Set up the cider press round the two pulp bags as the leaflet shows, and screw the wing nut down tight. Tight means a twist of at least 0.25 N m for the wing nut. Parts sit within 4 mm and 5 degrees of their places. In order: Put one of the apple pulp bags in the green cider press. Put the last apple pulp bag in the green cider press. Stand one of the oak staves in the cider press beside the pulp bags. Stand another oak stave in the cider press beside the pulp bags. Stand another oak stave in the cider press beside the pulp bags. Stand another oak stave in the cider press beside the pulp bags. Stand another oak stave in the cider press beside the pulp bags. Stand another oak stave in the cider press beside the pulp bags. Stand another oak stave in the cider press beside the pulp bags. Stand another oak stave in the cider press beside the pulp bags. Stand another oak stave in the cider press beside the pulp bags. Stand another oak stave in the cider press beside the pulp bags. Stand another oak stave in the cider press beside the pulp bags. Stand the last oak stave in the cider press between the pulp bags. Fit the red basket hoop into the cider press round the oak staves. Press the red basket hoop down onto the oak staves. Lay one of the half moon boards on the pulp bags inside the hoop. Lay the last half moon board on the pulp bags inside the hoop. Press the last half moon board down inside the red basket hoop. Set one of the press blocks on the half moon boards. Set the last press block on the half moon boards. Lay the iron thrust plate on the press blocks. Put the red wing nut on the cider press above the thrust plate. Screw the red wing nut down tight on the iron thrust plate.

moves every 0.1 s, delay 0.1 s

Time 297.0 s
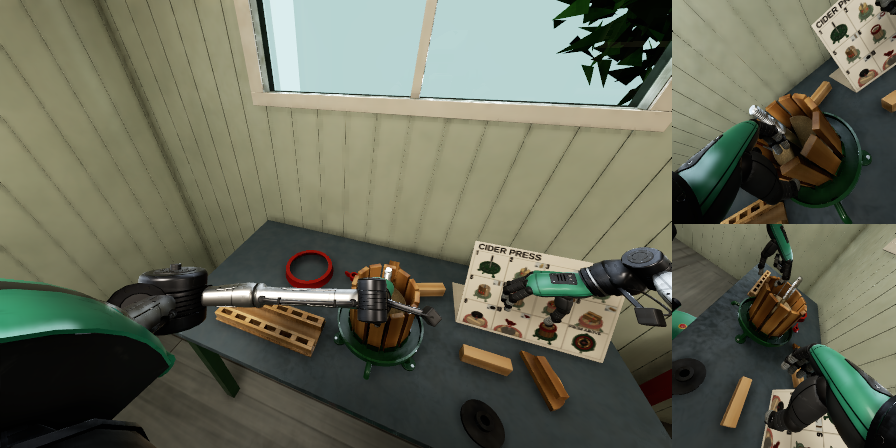C536 R617625328500600500415500552066t515506624i521587626m504587626r487587622l473589609e605570244 L529629334501600504465505406046t515484625i523423625m506423625r490460566l479461560e433580309

hold
hold
hold
hold
L487495506499499501500
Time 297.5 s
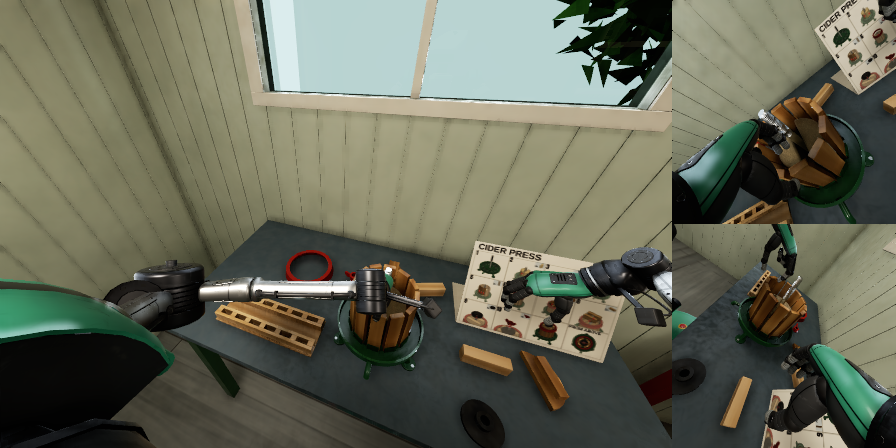C536 R617625328500600500415500552066t515506624i521587626m504587626r487587622l473589609e605570244 L528625335501600504465504406046t515484625i523423625m506423625r490460566l479461560e433579310

L474492513
L465492518498498500500
L461495520497498500500e465481496
L461497522498498500500
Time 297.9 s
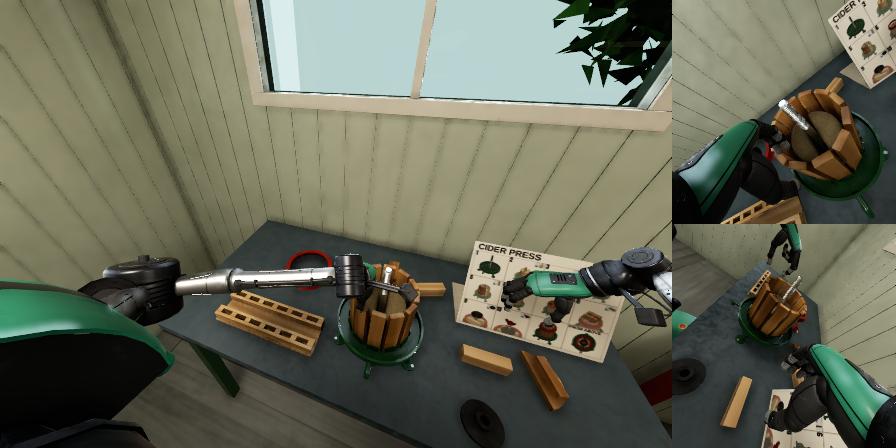C536 R617625328500600500415500552066t515506624i521587626m504587626r487587622l473589609e605570244 L516623341500600502468502405046t515484625i523423625m506423625r490460566l479461560e424575309

L464499524499498500500
L469503528499498500500
L472506532
L471506534500498500500
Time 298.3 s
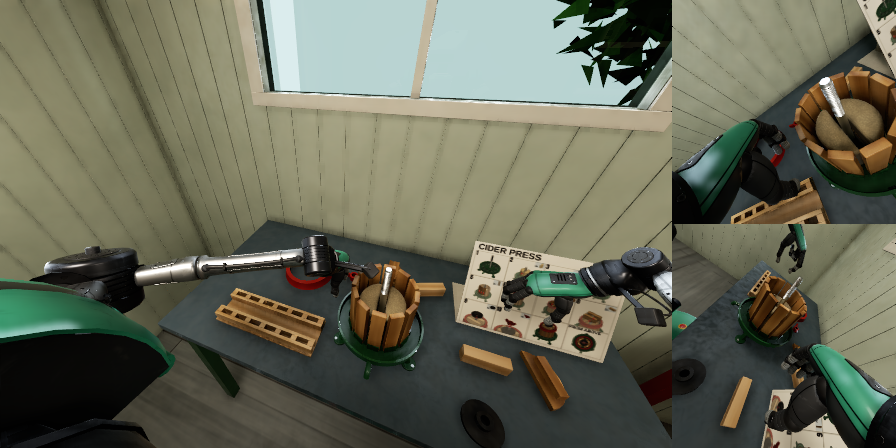C536 R617625328500600500415500552066t515506624i521587626m504587626r487587622l473589609e605570244 L502623352500600500470500405046t515484625i523423625m506423625r490460566l479461560e412568307

L470505535500498500500
L470505535500498500500
L472505535e494491499
L473506535500498500500
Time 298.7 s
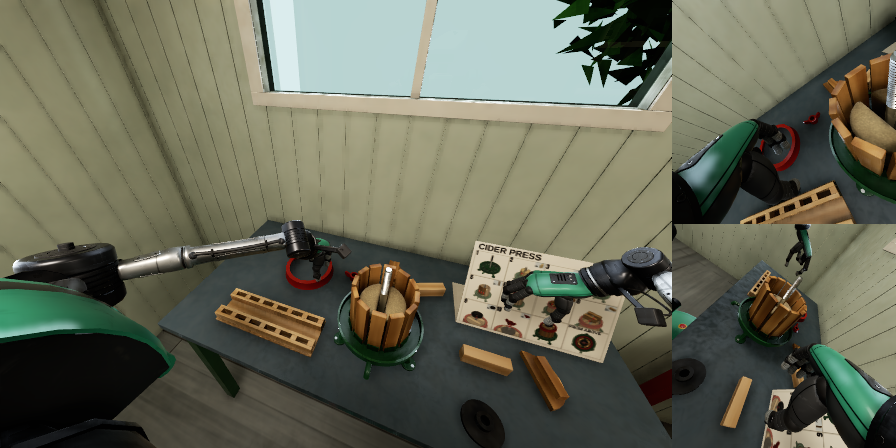C536 R618625328500600500415500552066t515506624i521587626m504587626r487587622l473589609e605570244 L489626368500600499472499404046t515484625i523423625m506423625r490460566l479461560e407564305

L473506536
L473506536501498500500
L473505535501498500500
L473505535501498500500
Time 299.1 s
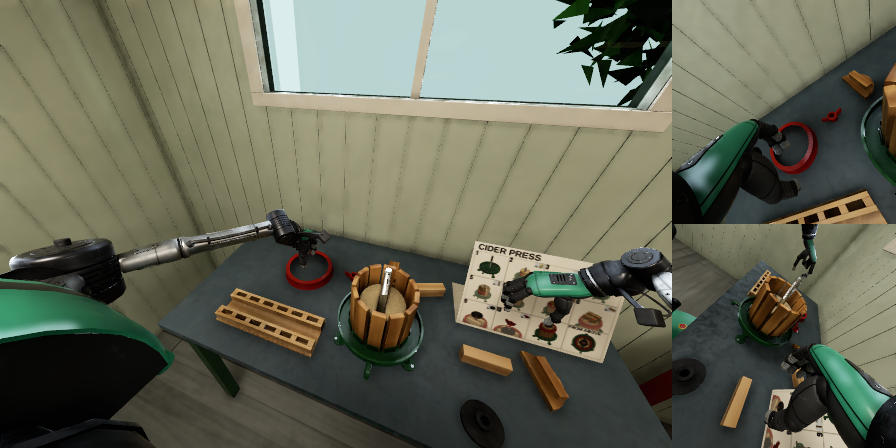C536 R617625328500600500415500552066t515506624i521587626m504587626r487587622l473589609e605570244 L476629385500600499475499403046t515484625i523423625m506423625r490460566l479461560e408563306

L473505534501498500500
L479503526
L488501516
L495501507
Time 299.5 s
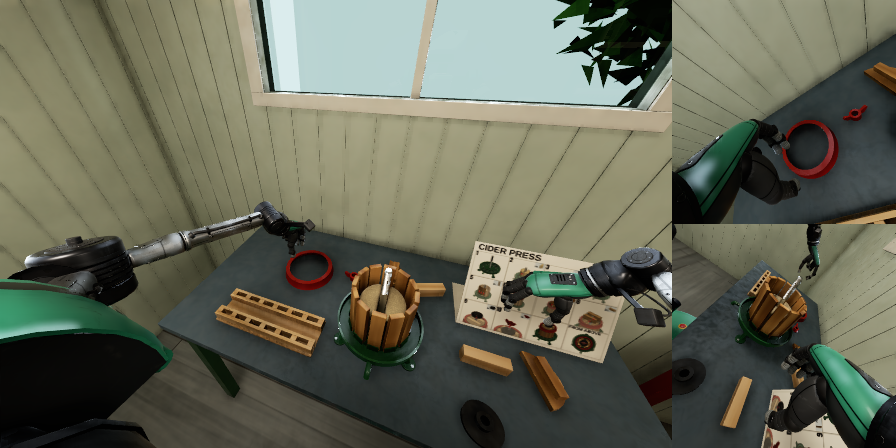C536 R617625328500600500415500552066t515506624i521587626m504587626r487587622l473589609e605570244 L468631396500600500477500403046t515484625i523423625m506423625r490460566l479461560e410563307

L498500502
hold
hold
hold
R500499500 L500501499
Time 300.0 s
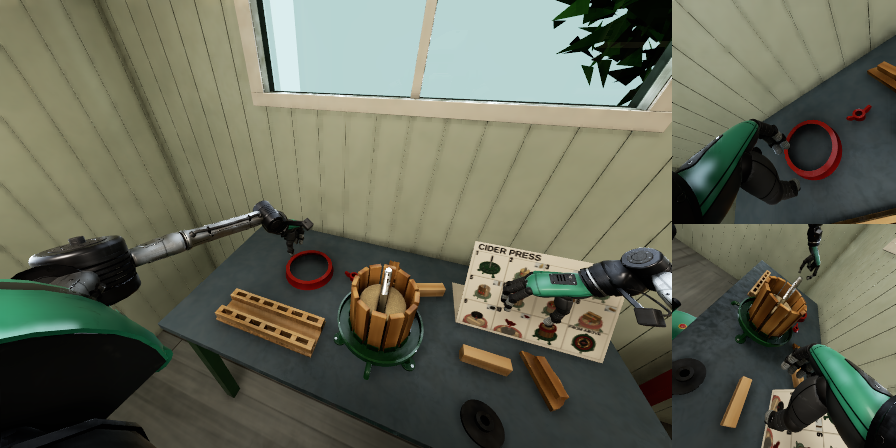C536 R617625328500600500415500552066t515506624i521587626m504587626r487587622l473589609e605570244 L467631398500600500477500403046t515484625i523423625m506423625r490460566l479461560e411564308

Re502504499 L501504499e500507499
Re503508498 L501507499e500513499
Re504511498 L500510499e501518498
Re504510498 L500511501e501519498
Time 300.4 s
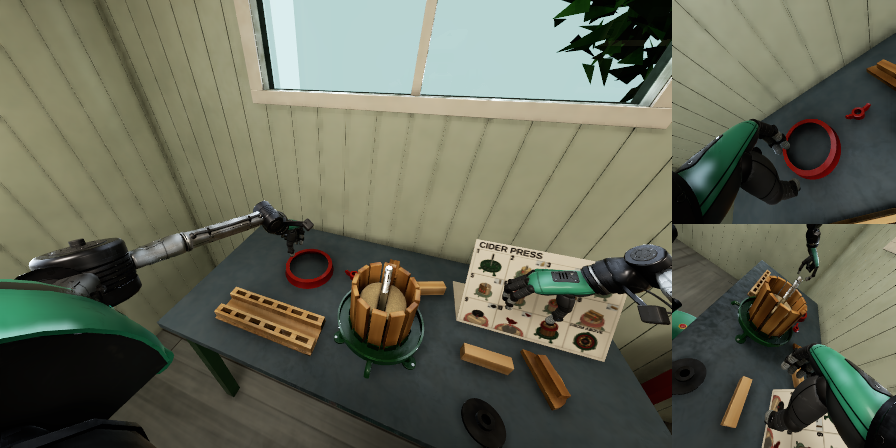C537 R617622328500600500415500552066t515506624i521587626m504587626r487587622l473589609e606569244 L467631397500600500477500403046t515484625i523423625m506423625r490460566l479461560e411564307

R500498500e505512498 L500514500e501521499
R500498500e505514498 L500516500e501523499
Re506516498 L500518500e501525499
Re506516498 L500519500e500526499
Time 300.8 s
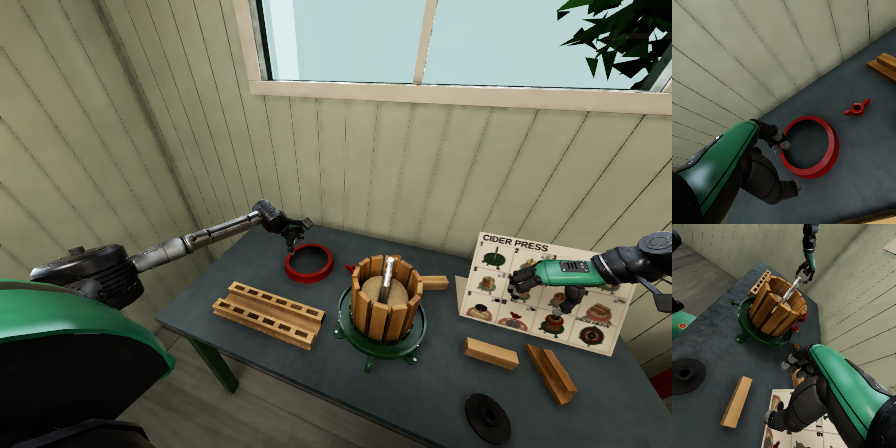C537 R617615327500600500415500552066t515506624i521587626m504587626r487587622l473589609e607567242 L466631397500600500477500403046t515484625i523423625m506423625r490460566l479461560e411566306

Re506517499 L500520500e500527499
Re506516499 L500520500e500527499
Re505516500 L500520500e500526499
Re505516501 L500520500e500525499
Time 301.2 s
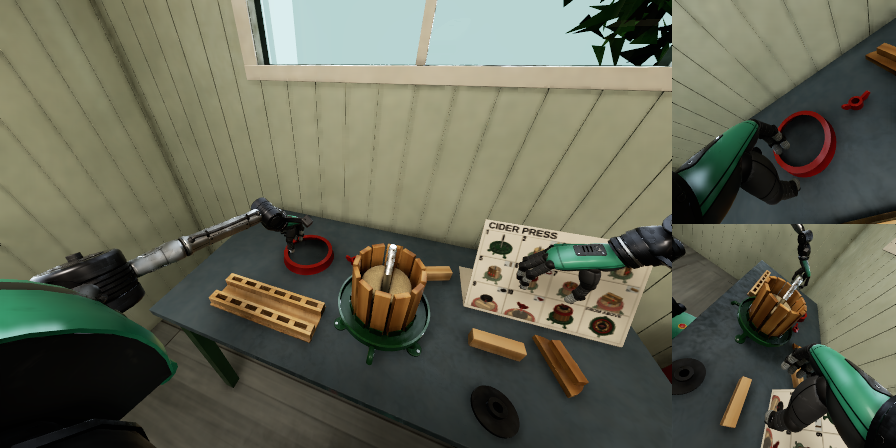C538 R616605326500600500415500552066t515506624i521587626m504587626r487587622l473589609e609564239 L466630395500600500477500403046t515484625i523423625m506423625r490460566l479461560e410568303

Re505516501 L500519499e500525500
Re505515501 L500517499e500524500
Re504513501 L500516500e501522500
R500500500e504511501 L500514500e501519500
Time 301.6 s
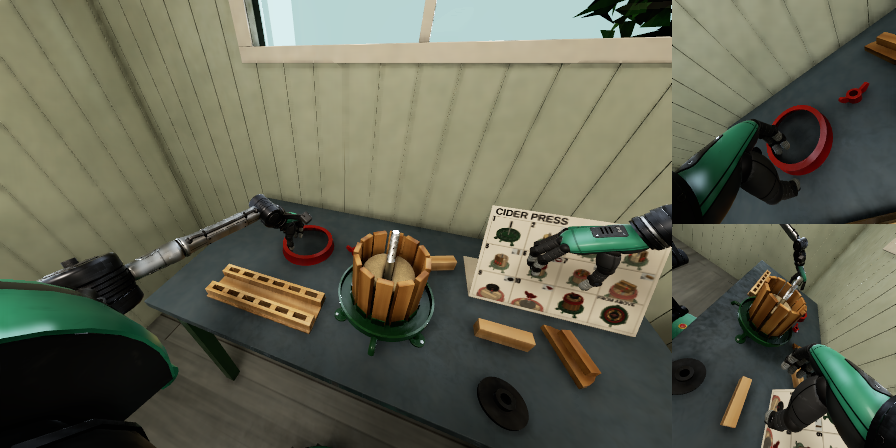C539 R615595324500600501415500552066t515506624i521587626m504587626r487587622l473589609e610562237 L465629393500600500477500403046t515484625i523423625m506423625r490460566l479461560e409569301

Re503509501 L500511500e501517500
Re502508501 L500509500e501514499
L500506500
Le502508499
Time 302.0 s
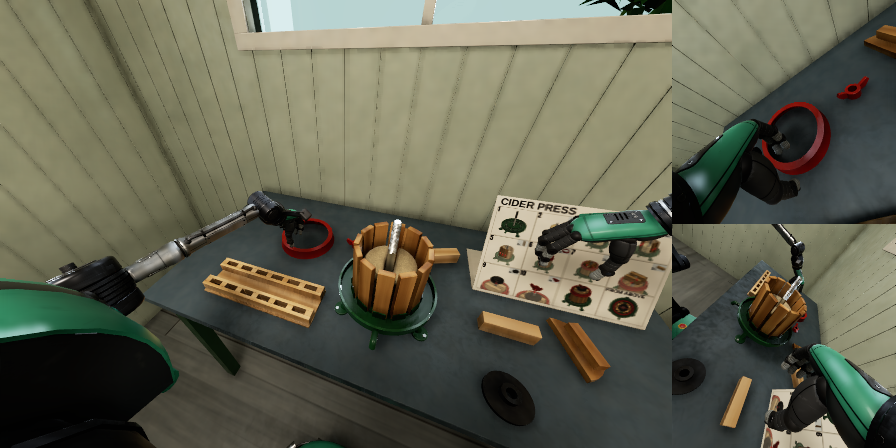C540 R615590322500600500415500552066t515506624i521587626m504587626r487587622l473589609e611561236 L464628391500600500477500403046t515484625i523423625m506423625r490460566l479461560e408571299

hold
hold
hold
hold
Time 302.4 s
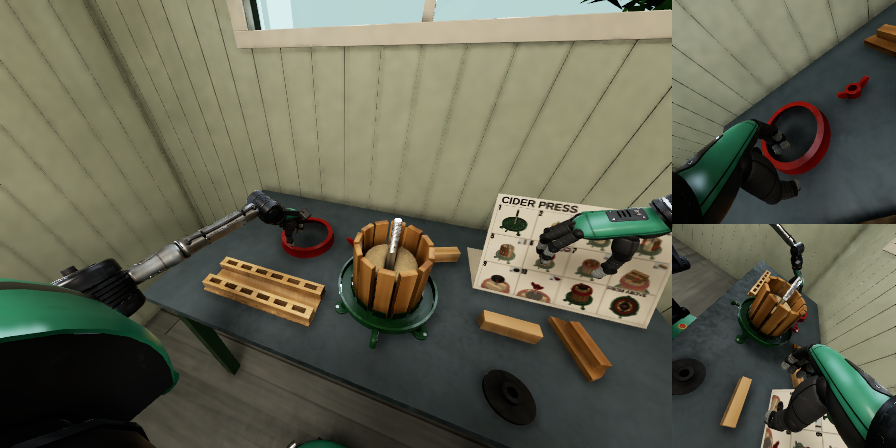C540 R615589322500600500415500552066t515506624i521587626m504587626r487587622l473589609e611561236 L464628391500600500477500403046t515484625i523423625m506423625r490460566l479461560e408573298

hold
L501508503
L501517507
L500524511
L499527514
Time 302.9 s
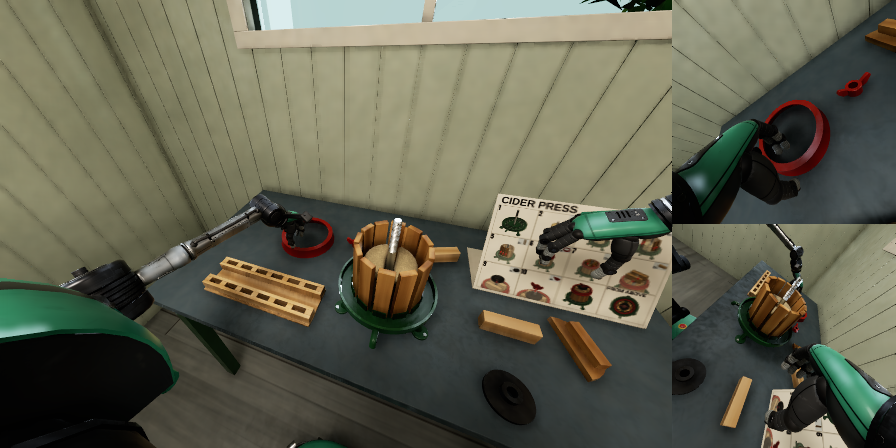C540 R615590322500600500415500552066t515506624i521587626m504587626r487587622l473589609e611561237 L464633393500600500477500403046t515484625i523423625m506423625r490460566l479461560e411574299

L500527511
L500526507
L499523503
L499520500
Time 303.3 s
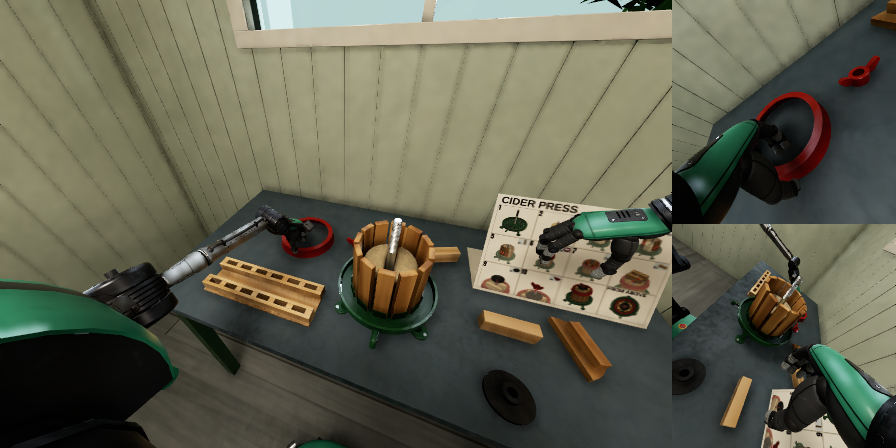C540 R615590322500600500415500552066t515506624i521587626m504587626r487587622l473589609e611561236 L464645397500600499477499403046t515484625i523423625m506423625r490460566l479461560e418578301

L500515499
L501509500
L500504500
hold
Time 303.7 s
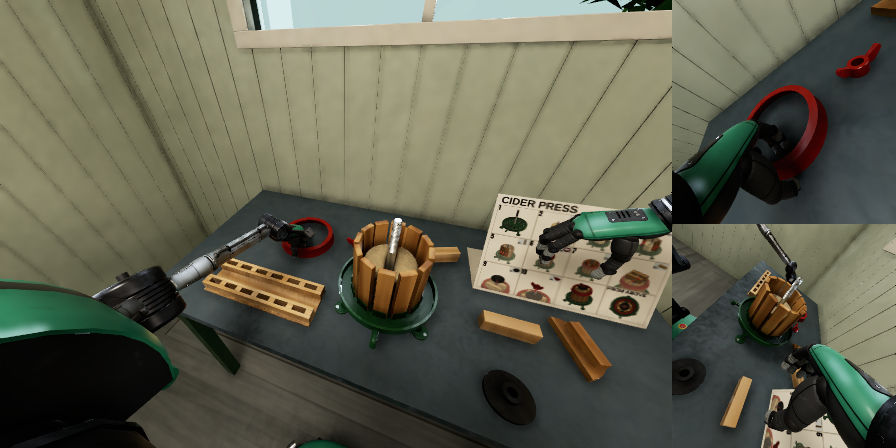C540 R615590322500600500415500552066t515506624i521587626m504587626r487587622l473589609e611561236 L464650398500600500477500403046t515484625i523423625m506423625r490460566l479461560e421580301

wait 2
Lt500495500i500505500m500504500
hold
Lt500495500i500505500m500504500
Lt500495500i500505500m500504500
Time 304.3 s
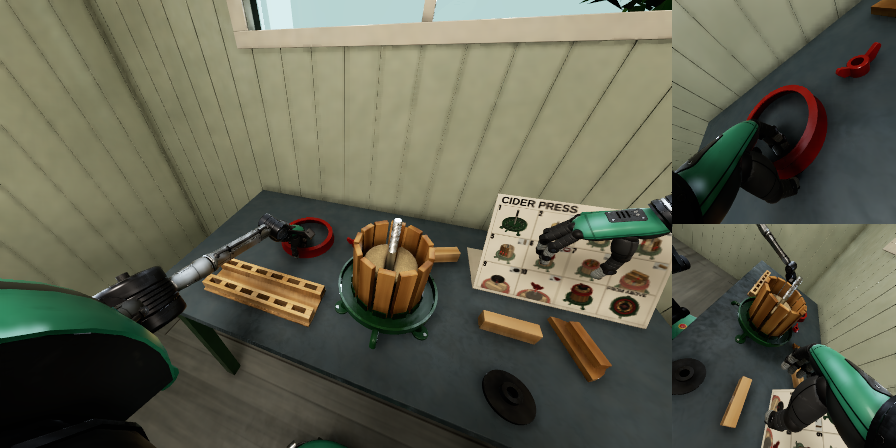C540 R615590322500600500415500552066t515506624i521587626m504587626r487587622l473589609e611561236 L464650398500600500477500403039t515480625i523427625m506426625r490460566l479461560e421580301

Lt500495500i500505500m500504500
Lt500495500i500505500m500504500
Lt500495500i500505500m500504500
Lt500495499i500505500m500504500
